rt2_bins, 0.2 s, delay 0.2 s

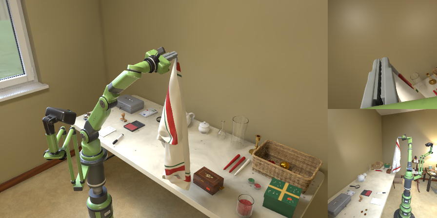R 465 -118 824, 76 64 12, 63 -67 -38, 2. Camera 363 -1301 1153, 3 89 -45, 100 -4 0

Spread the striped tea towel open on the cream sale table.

0 128 128 128 128 128 128 247
